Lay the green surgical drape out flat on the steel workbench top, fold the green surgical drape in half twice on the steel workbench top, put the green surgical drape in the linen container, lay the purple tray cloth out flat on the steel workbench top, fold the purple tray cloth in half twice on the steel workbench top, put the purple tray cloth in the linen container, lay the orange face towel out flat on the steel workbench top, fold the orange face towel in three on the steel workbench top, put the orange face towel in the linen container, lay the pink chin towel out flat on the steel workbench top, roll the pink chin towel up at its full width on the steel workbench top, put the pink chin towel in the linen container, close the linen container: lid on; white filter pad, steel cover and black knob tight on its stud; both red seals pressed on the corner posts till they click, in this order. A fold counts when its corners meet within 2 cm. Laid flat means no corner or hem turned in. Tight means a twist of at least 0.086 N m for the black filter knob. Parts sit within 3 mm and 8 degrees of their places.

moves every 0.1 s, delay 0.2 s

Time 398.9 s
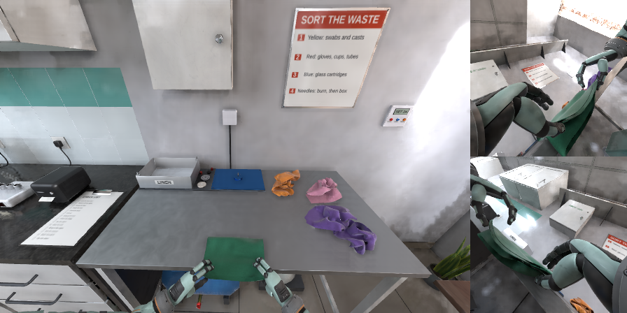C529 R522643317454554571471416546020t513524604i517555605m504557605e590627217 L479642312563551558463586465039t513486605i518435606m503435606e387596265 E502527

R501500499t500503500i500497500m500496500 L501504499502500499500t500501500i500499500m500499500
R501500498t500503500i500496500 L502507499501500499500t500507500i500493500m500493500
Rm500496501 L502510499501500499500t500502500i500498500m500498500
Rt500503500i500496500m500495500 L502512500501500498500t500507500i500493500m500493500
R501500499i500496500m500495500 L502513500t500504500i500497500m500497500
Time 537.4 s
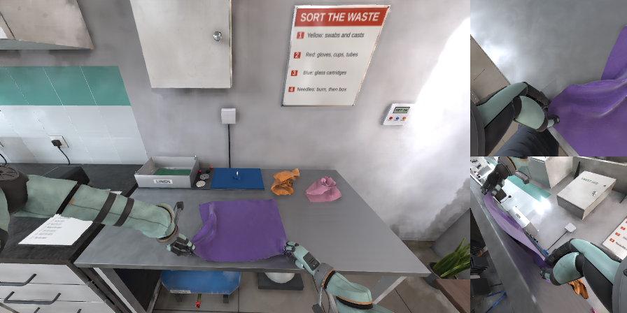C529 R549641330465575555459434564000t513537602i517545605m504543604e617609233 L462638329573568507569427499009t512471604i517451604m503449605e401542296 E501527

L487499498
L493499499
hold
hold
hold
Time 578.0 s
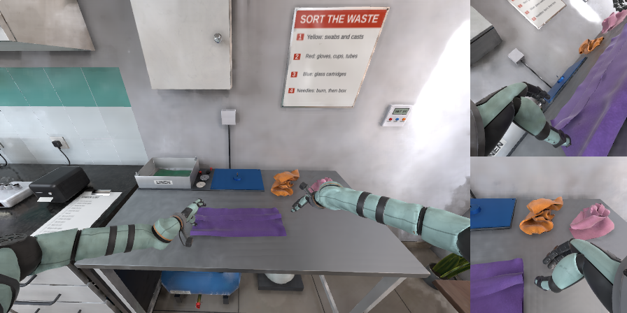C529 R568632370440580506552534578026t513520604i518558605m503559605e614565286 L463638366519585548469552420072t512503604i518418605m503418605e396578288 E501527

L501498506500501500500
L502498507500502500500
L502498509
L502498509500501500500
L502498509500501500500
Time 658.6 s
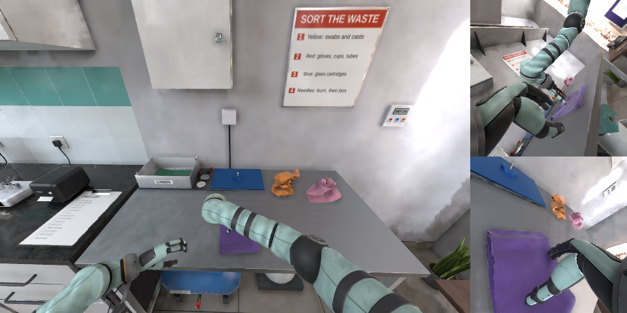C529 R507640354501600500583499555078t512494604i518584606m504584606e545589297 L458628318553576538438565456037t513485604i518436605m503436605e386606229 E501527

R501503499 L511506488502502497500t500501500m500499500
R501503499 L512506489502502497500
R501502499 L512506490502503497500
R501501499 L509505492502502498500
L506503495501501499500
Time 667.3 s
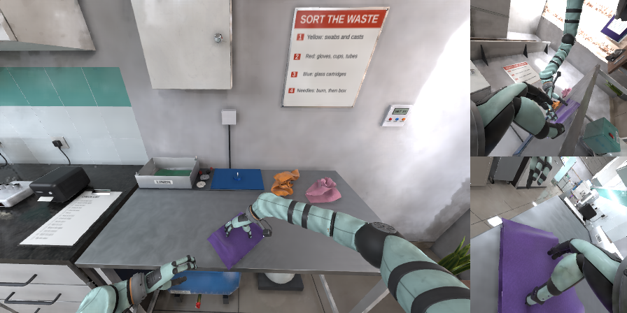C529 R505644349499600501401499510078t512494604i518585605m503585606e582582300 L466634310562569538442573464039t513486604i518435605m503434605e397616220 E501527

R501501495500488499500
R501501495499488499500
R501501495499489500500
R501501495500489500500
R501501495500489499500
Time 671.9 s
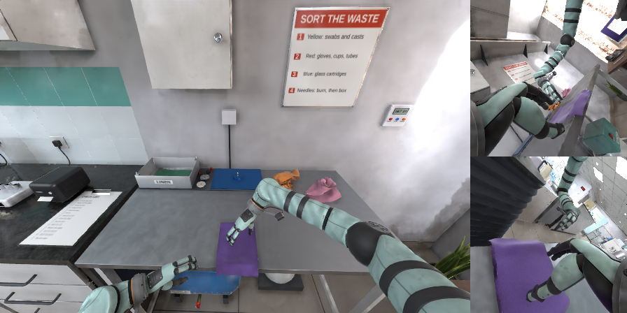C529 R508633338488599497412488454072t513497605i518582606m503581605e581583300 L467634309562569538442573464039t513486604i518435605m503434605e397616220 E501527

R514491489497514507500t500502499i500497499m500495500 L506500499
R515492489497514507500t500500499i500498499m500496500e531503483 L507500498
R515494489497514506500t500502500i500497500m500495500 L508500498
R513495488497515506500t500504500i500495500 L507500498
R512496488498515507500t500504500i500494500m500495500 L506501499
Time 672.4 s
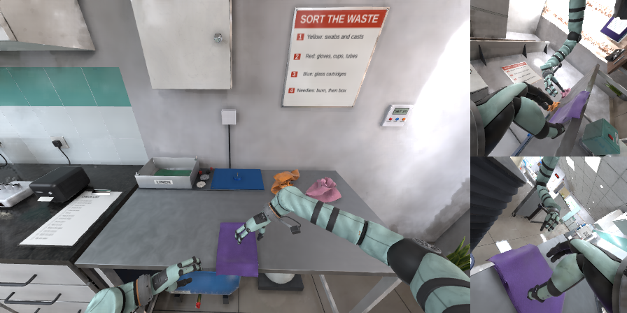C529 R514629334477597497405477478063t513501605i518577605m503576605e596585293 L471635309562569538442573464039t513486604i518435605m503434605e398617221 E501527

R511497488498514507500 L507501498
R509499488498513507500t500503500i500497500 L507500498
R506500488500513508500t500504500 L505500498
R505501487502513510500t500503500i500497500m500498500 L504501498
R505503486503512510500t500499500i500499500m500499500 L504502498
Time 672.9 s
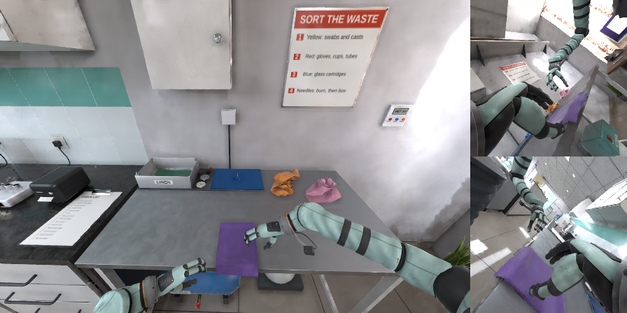C529 R520628329465594502406465505053t513505605i518571605m503571605e610588281 L474636309562569538442573464039t513486604i518435605m503434605e400619221 E501527

R505505485503511510500t500499500 L504502498
R505507484503511511500t500504500i500497500m500498500 L504501498
R504508483503512511500t500503500i500499500m500499500 L505502498
R503509482503512511500t500503500i500497500m500498500 L505502498
R503509482503511511500i500501500m500500499 L506502498t500501500i500499500
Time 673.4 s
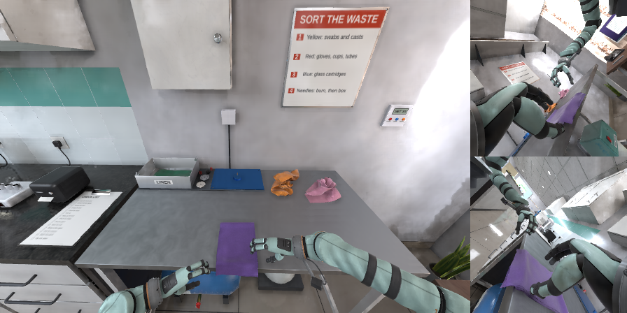C529 R523631321448584518420445525047t513509605i518568605m503569606e618599260 L477638308562569538442573464039t513486604i518435605m503434605e402620221 E501527

R502509483503511510500 L508502498
R497510483503512510500i500502500m500501500 L513501499501500499500t500504500i500496500m500497500
R487513481504512510500 L523501502501500498500e512508509
R481516483505510508500t500497500i500504500m500504501 L528504503501500497500t500504500m500496500e517511510
R486519491505506507500 L519511503502501496500t500505500i500496500m500495500
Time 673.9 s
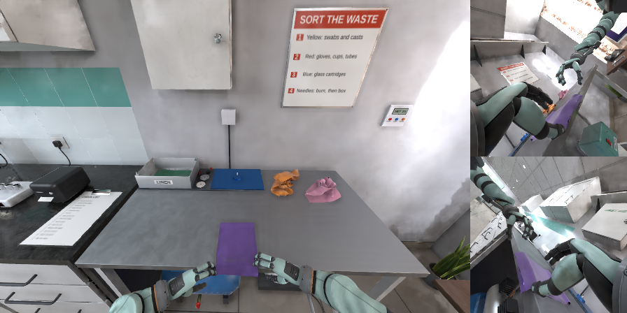C529 R523636313439572533438431536047t513510605i518569605m503569605e616610241 L482640308563568539442574465042t512488604i518433605m503433605e404622222 E501527

R493521498505503507500t500496500 L508516504503500495500t500503500m500497500
R497519502505501506500t500495500i500504500m500504500 L503518504504500494500t500506500i500494500m500494500
R497515505504500505500 L503516505504500495500t500502500i500497500m500498500
R496508509i500503500 L505509509t500504500i500496500m500496500
R495502512t500498500i500502500m500502500 L506502513
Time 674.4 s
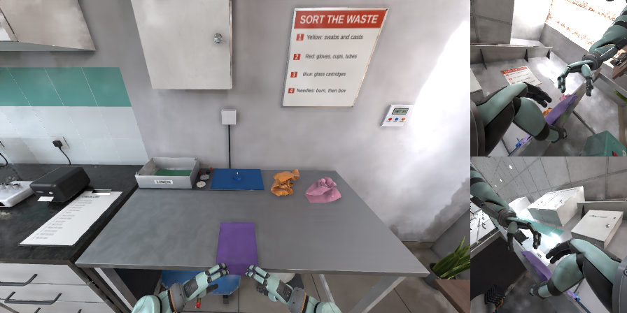C529 R518646311433560544451420534056t513505605i518574605m503574606e593627222 L490647311569559542449581469055t512494604i518427605m503427605e418628223 E501527

R494500514 L507500514
R494499515 L507499513
R495499511 L506498510
R497498506t500502500i500496500m500496500 L503498506t500495500i500505500m501504500
R500495501t500503500i500495500m500495500 L500495501t500494500i500506500m501505500
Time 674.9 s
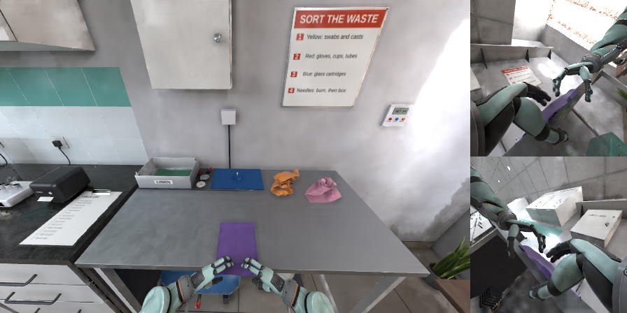C529 R514648318432559545452419533061t513503605i518576605m503576606e586629227 L494649318569558542450581470060t512497604i518424605m503424605e424630229 E501527

R503492498t500507500i500492500m500492500 L497492497t500490500i500509500m500508500
R504490496t500510500i500489500m500489500 L495490496t500495500m500511500
R504488496t500510500i500488500m500488500 L496489497t500493500i500508500m500512500
R503487498t500510500i500495500m500494500e511495501 L497487498500500499500t500491500i500505500m500505500
R501488500t500509500i500495500m500494500e510496503 L498487499t500493500i500505500m500505500
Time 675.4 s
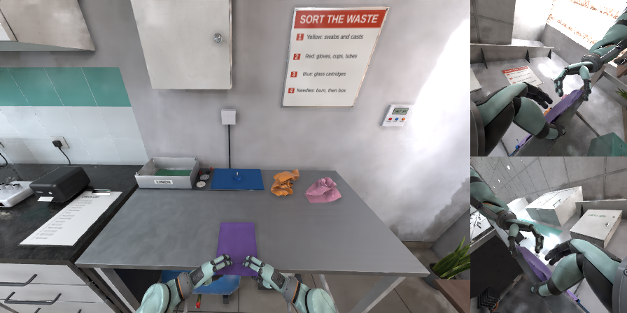C529 R515645318433559545452419534043t513510605i518566605m503566606e588628228 L493646318569559542450581470042t512489604i518433605m503434605e422630229 E501527

R500490500t500500499m500498499e507497503 L499490499t500497500i500505500m500504500
R501493499t500500499i500499500 L500492499t500497500i500505500
R500495499t500501500i500499500m500499500 Li500501500m500501500
Rt500509499i500496499m500497500 Lt500501500i500501500m500501500
Rt500500501i500499500m501500500 Lt500499500i500501500
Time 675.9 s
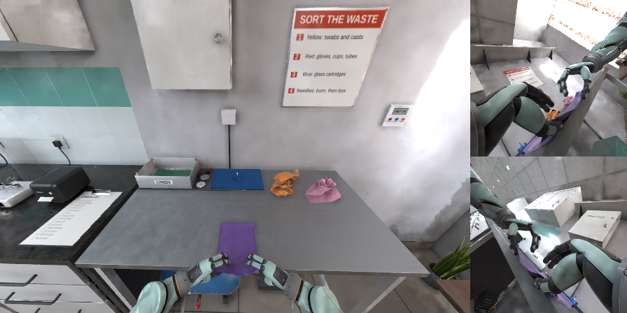C529 R516640318433559545452419534030t513517604i518560605m503559605e593627229 L492641318570558542451581469027t512481604i518441605m504442605e419629229 E501527

Rt499500500m500499500 Lt501493499i500506499m500503499
Rt500499500i500501500 Lt500499500i499500500m500501500
Ri500499500 Lt500499500i500499500m500499500
R500499500i500499500 Li500498500
Rt500501500 Lm500499500
hold
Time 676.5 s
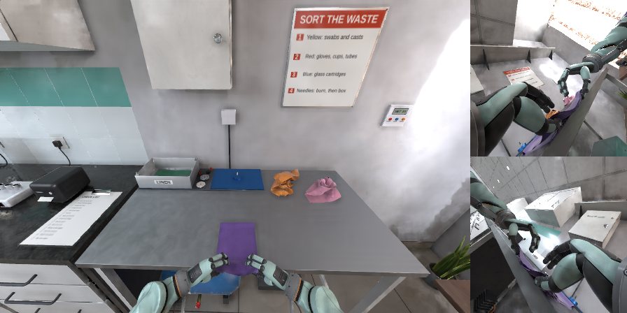C529 R516640318433559545452419534025t513520604i518558605m503558605e593627229 L492641318570558542451581470024t513479604i518442605m504443605e419629229 E501527

hold
R500498501 L499498501t500499500i500502500m500501500
R501498501t500504499i500497499m500498499 L499498502t500496499i500501500
R502498502t500502500i500498500m500498500 L498498502t500498500m500502500
R503498502t500507500i500495500m500495500 L498499502t500496500i500505500m500505500
R503500500 L498500500i500509500
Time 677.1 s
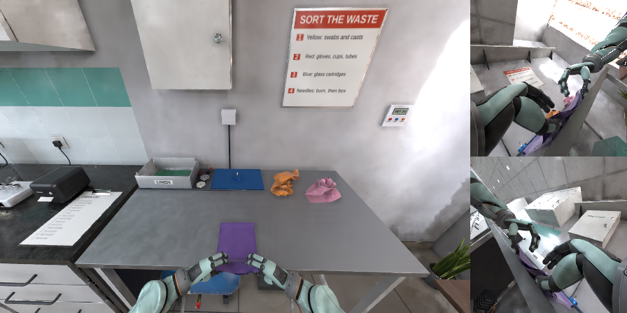C529 R517640319433559545452419534021t513523604i518556605m503556605e593627230 L492641319570558542451582470020t513476604i518443605m504443605e419629230 E501527

R503502499t500503500i500496500m500495500 L498501499t500497500i500503500m500505500
R502502498t500503500i500495500m500495500 L498502498t500497500i500504500m500505500
Rt500503500m500495500 L498502498t500497500i500504500m500505500
R500500498i500495500m500495500 Lt500497500i500504500m500505500
Rt500504500i500495500m500495500 L500499499t500496500i500504500m500505500
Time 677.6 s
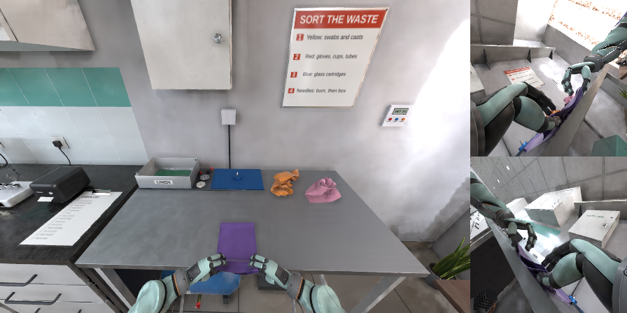C529 R518641319433559545452419533009t513528604i518550605m503549605e593627229 L490642319570558542451582470009t513473604i518450605m504451605e419629229 E501527

Rt500504500i500495500m500495500 Lt500496500i500504500m500505500
Rt500504500i500495500m500495500 Lt500496500i500504500m500505500
Rt500504500i500495499m500494500 Lt500496500i500505500m500505500
Rt500505500i500494499m500494500 Lt500496500i500505499m500505499
Rt500506500i500494498 Lt500495500i500506499m500505500
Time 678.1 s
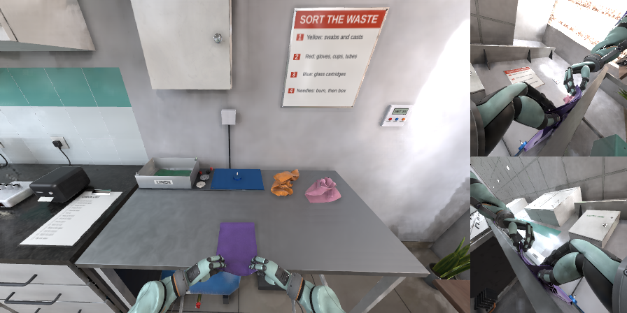C529 R518642319433559545452419534000t513532605i518545606m503543606e592627229 L490642319570558542451581470000t513468604i518455605m504457606e419629229 E501527

Rt500506498i499497499m501497498 Li500506498m500504499
Rt501514495i498492497m501494497 Lt500491497i499506498m500504498
Rt502521492i498487495m501492496 Lt501483494i498511496m501507496
Rt503523491i498485494m501491496 Lt502478491i498515494m501509495
hold
Lt502478491
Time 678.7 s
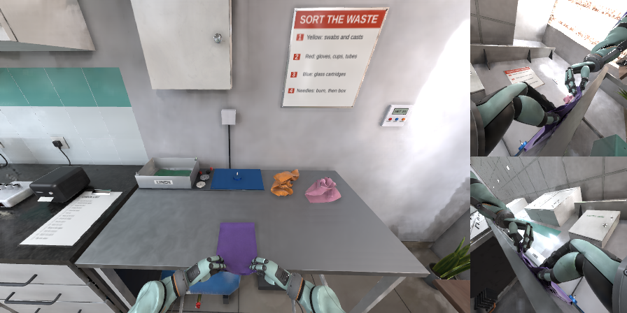C529 R518642319433559545452419534000t512532606i520542605m503540606e592627229 L490642319570558542451582470000t513468605i517457606m504460606e419629229 E501527

Rm500492495
hold
hold
hold
R500496503498502498500 L501496503498499502500
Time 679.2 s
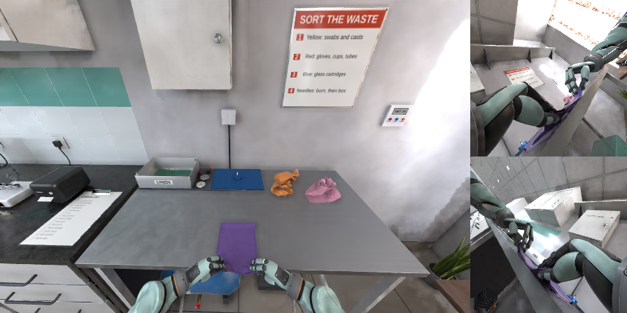C529 R518642319433559545452419534000t513532606i520541605m506540607e592627229 L490642319570558542451582470000t512469605i516459605m503460606e419629229 E501527

R499493507497503496500 L501493507497497505500
R499489510496504494500 L500490510496495506500e474489520
R492485511495503494500e549461558 L501488512495495507500e471485527
R495483512495504494500e558429589 L501485513495495508500e480487526
R505483517493507492500 L502480516494494508500
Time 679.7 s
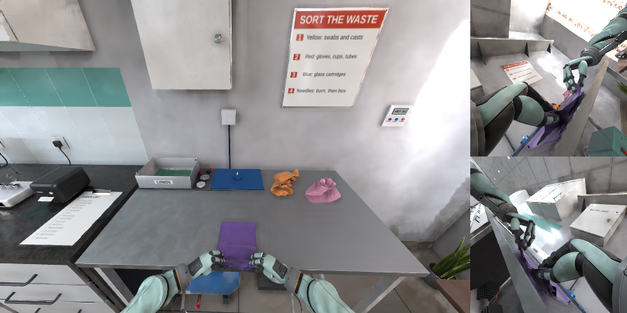C529 R516638323439566544448425541000t513532606i520541605m507540607e606618244 L491639323562567542446575461000t512468605i516458605m503460606e409625238 E501527

R507480522492509490500 L503478519493493509500
R504479522491509489500t502523491 L501477521493491510500
R501476521491509491500 L500475521492490509500
R499474522492509492500 L499474522492490507500
R499473523492508492500 L499473523492490507500
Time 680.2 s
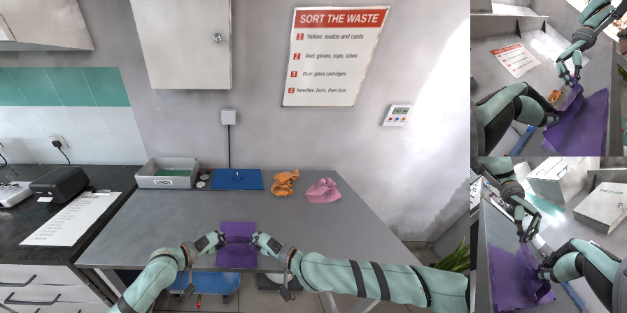C529 R518628334458581541445441559000t513532606i520541605m507540607e615580281 L491628333544581540441559445000t512468605i516458605m503460606e420628246 E501527

R499473524491508493500e481443531 L501473524492491508500
R497474523491508493500e467422535 L502473524493491508500
R496475522492507493500e445400533 L501474523493492507500e513497522
R498473522493507493500e425392521 L500474522493493506500e512482538
R500468524493506493500e416401503 L500470522493494506500e508475544
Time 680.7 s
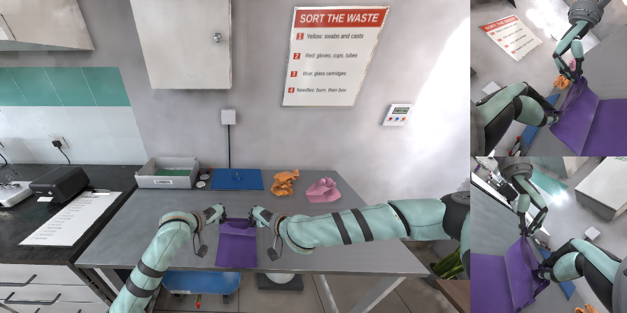C529 R517617345473590534448457574000t513532606i520541605m507541607e605554295 L491616345528590534445544429000t512468605i516458605m503460607e430625261 E501527

R501466525493506493500e421424490 L499469522493495506500
R501466525493506494500e436447484 L501468523493496505500
R502470525492504495500e455469486 L503471524494496505500e503465540
R503479526493503495500 L503479525494496505500e499466534
R502489526494503496500 L501489525495496504500
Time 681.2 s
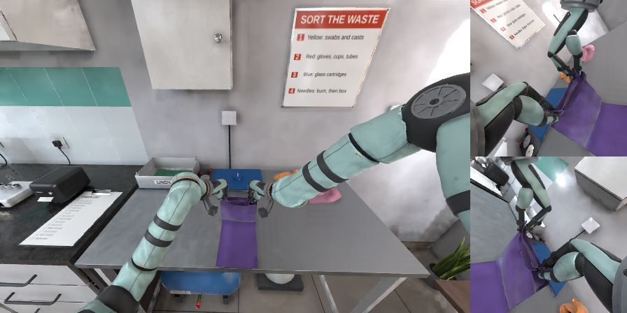C529 R518601360485596523453472584000t513532606i520541605m507541607e568510296 L492601358516596523449528419000t513468605i516458605m503460607e437613283 E501527

R501499520496502498500 L500499521497498503500
R501506513499501498500 L500506514
R501505506 L499505507
hold
R500500497500500500500
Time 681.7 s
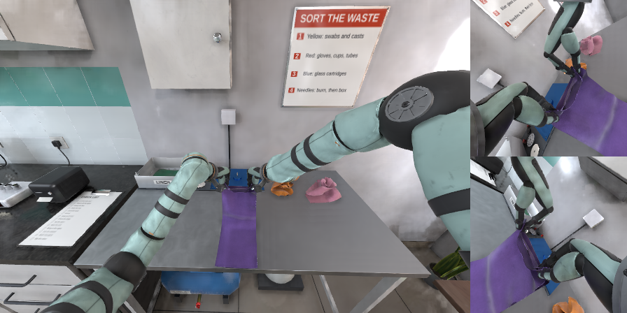C529 R518599370490598516455481587000t513532606i520542605m507541607e560510295 L492599369510598516451519415000t513468605i516458605m503459607e438600294 E501527

hold
R501501498
R501501498500500500500
R501501498
hold
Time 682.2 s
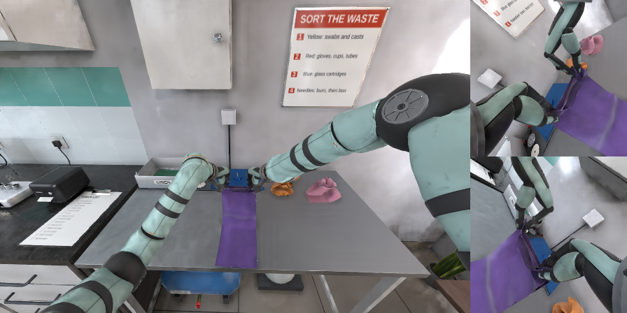C529 R519599371490598517455481587000t513532606i520542605m507541607e559510296 L492599369510598517451520415000t513468605i516458605m503459607e438600294 E501527

hold
hold
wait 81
R500504494 L498504494
R500509490 L498508490
R499514484500499501500 L498513484
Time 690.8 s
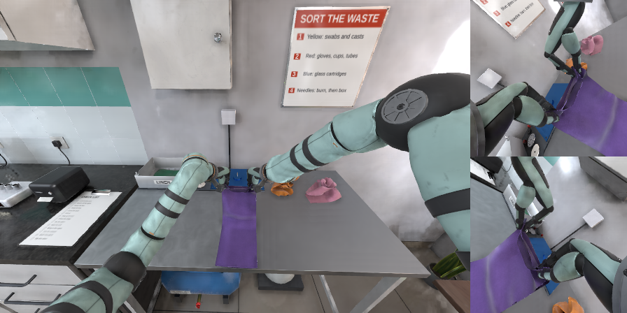C529 R518600370490598517455481587000t513532606i520542605m507541607e559510296 L492600369510598517451520415000t513468605i516458605m503459607e438601293 E501527

R499519479 L497518480
R499521476501499501500e502508505 L497520478
R499522475e503509505 L498521477501501499500
R499521475502499500500e500510505 L499522477502502499500
R499521475503499500500e499512506 L499522477503502498500
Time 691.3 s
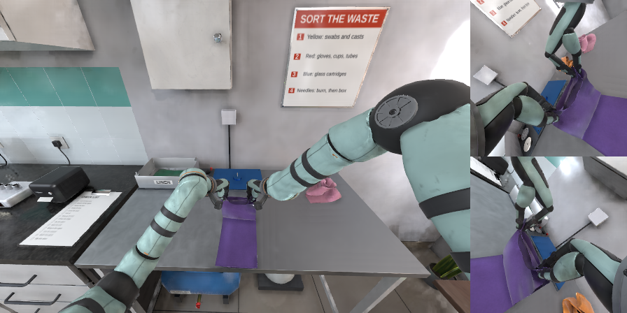C529 R518608362489598518454479587000t513532606i520541605m507541607e559512297 L491608360511598518451521415000t513468605i516458605m503459607e436608287 E501527

R500521476503499501500 L498521477504502498500
R500522476504498502500 L498521477504503498500
R500522475504497503500 L499521477504504498500
R500521475505496503500e512524511 L499522476505504497500
R500522474507495504500e524532512 L499522476507505495500
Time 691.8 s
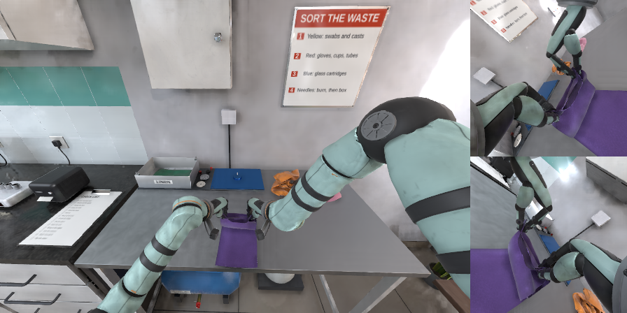C529 R518620350486596524453473584000t513532606i520541605m507541607e559517300 L491619349515596524449528419000t513468605i516458605m503459607e431619274 E501527

R501522474509495506500e533541512 L499522475508506494500
R500522474509494507500 L499522475509506493500
R500519475509494508500e538549505 L499520476509507492500
R501520475510493508500e545555500 L498520476509507492500
R502518477511493508500e538553495 L498518476510507492500
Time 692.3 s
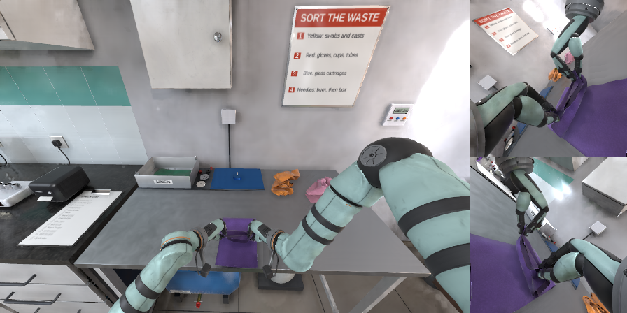C529 R517631338475590535448457574000t513532606i520541605m507541607e569533306 L491631337527589535446545429000t513468605i516458605m503460607e423626255 E501527

R501515476511493510500e533549491 L498516476510508491500
R501514476510492510500e531548487 L498515478510508490500
R501509482508494508500e525536487 L498511483508507492500
R501506488506496506500e516525490 L498507488505505495500
Re508513494 L499503494
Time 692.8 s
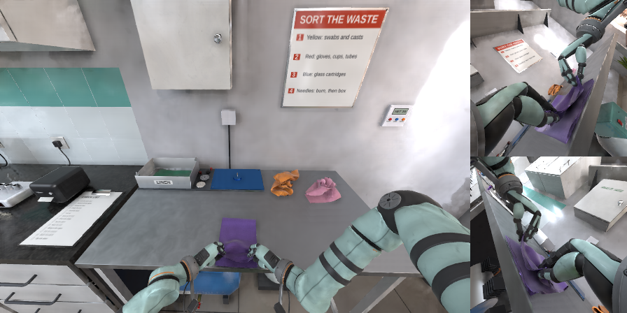C529 R517640327457577546448437557000t513532606i520541605m507540607e588561303 L490640326546576545446565446000t512468605i516458605m503460606e410624241 E501527

hold
hold
R500499498
hold
hold
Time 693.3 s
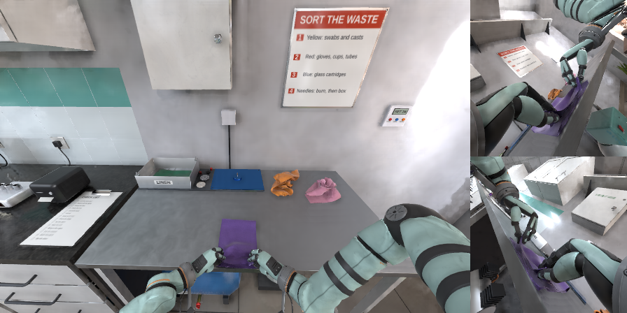C529 R517642325452574548449433553000t513532606i520541605m507540606e593567301 L490642324550573546446568450000t512468605i516458605m503460606e405622241 E501527

hold
L501498499
R499499499t502521492i497489495m497492495e505504497 L502497499t502481493i501512495m501506496
R498497499t501510496i498498498m497499497e507505496 L503495499t501491497i502502499m500498498
R498495498t500505498i498500499m499501498e507503497 L503494499t501495499i502499500m500497499
R500495496t501497499i497507500m501509500e507502496 L500495497t501503499i502493500m500491499
R502496494t501500500i498503500m501505500e509503494 L497497494t501499499i501498499m500495500
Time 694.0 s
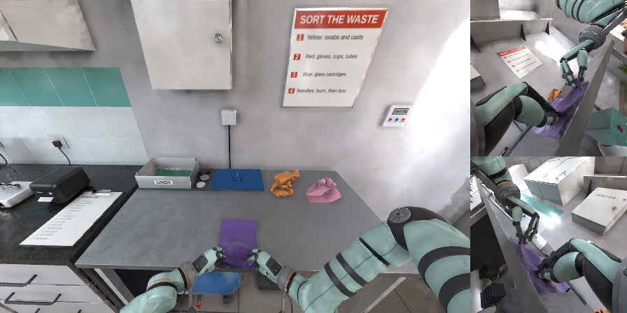C529 R516641325453574548449433553000t512532605i521541605m502540606e595568300 L491641324550574546446568450000t512468605i515458605m503460606e406622241 E501527

R504497490t501494500i498509500m500510500 L495497490t500506499i501492499m501492500
R506498486t501497500i499504500m500503500 L494498486t500502500i501497500m500498500
R508497484t500493500i500508500m500507500 L491498485t500507500i500493500m500493500
R509495484t500498500i501501500m500501500 L490495485t500503500i500498500m500497500
R510490486t500493500i501506500m500506500e516498490 L489491486t500508500i500493500m500492500
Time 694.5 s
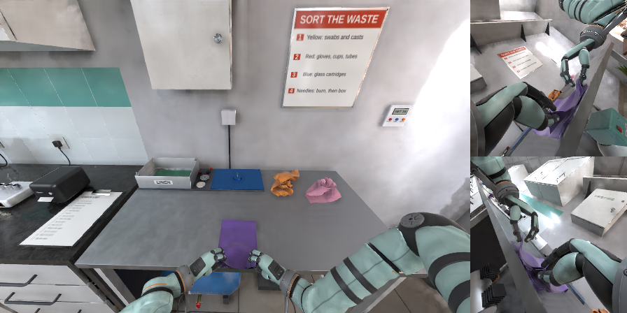C529 R518640321453574548449433553008t513529605i517550605m504551605e599570297 L489640320550574546446568450008t513471604i518450605m504451605e404622237 E501527

R510486488t500498500i500501500m500501500e520496487 L490487489t500503500i500498500m500498500
R508485492t500493500i500507500m500507500e516494490 L492485493t500507500i500493500m500493500
R505487495t500493500i500507500m500507500 L495486495t500506500i500494500m500494500
R502492497 L497491498t500506500
hold
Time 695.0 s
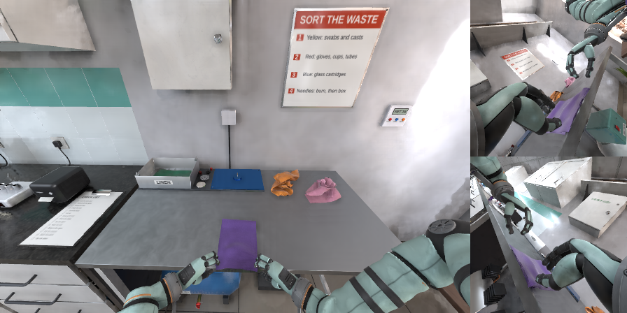C529 R523634314453574548449433553019t513524605i518555605m504555605e608568292 L484635314550574546446568450020t513477604i518444605m503444605e399619231 E501527

hold
hold
hold
R498497498500499502500
R491494495499497505500e502505497
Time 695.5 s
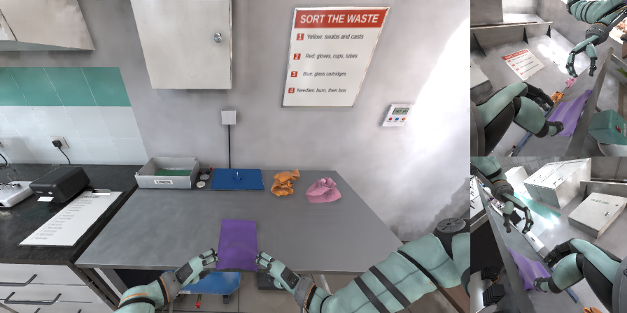C529 R524633314452574548449433553032t512517605i518561605m504562605e609567291 L483633314550574546446568450031t512483604i518439605m503439605e398618231 E501527

R483489492499494509500e505512493
R477482488499492513500e508517489
R474477486498490516500e510522484
R474472485499488518500e512525479
R479470486500487517500e513528474
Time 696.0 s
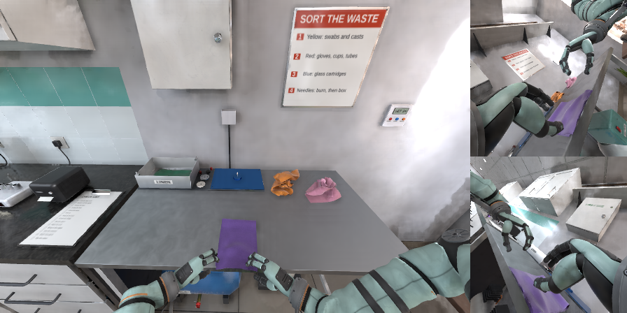C529 R515627310437566541455426550032t512517605i518562605m504562605e611571288 L483633314550574546446568450032t512483604i518439605m503439605e398618231 E501527

R487470489501488514500e515529469
R497474494503490510500e516528464
R506480499504492505500e516525460
R516489505503496498500e515522457
R527499511502502492500e514518455
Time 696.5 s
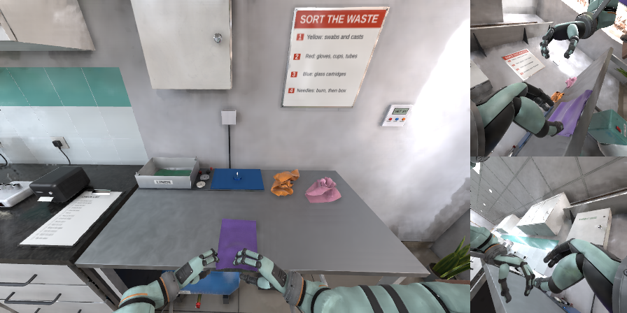C529 R507611304416548525464416540032t513517605i518562605m504562605e620588269 L483633314550573546446568450032t512483604i518439605m503439605e398618231 E501527

R536507515501506488500e513513455
R544513518499510484500e512508456
R550516520497514482500e510504457 L500499499
R554516519496517482500e508502460
R553513516496517484500
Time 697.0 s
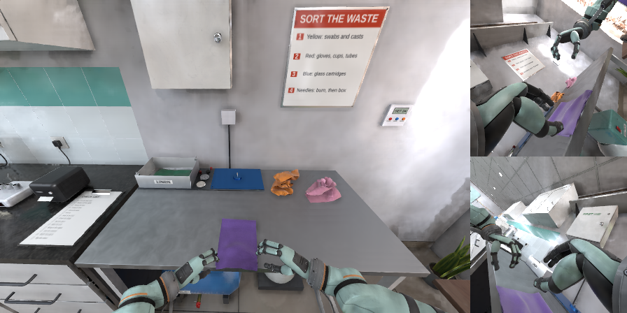C529 R526615313431565533451425544032t513517605i518562605m504562605e626593250 L483633314550574546446568450032t512483604i518439605m503439605e398618231 E501527

R550510513497516486500
R541507508497514489500
R528504505498510492500e500501483
R514501502499506496500e500499492
R504499500e500501497
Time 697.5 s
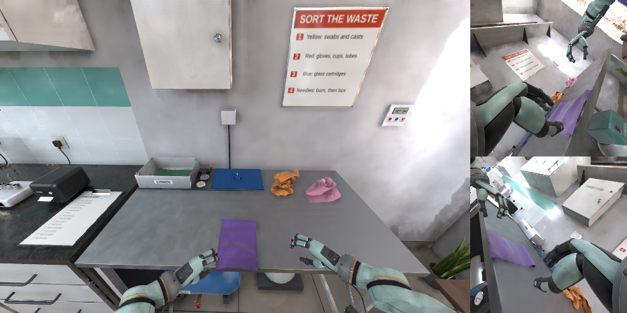C529 R554623321463582543448443564032t513517605i518562605m504562605e630592232 L483633314550574546446568450032t512483604i518439605m503439605e398618231 E501527

Re499502499
hold
hold
hold
hold
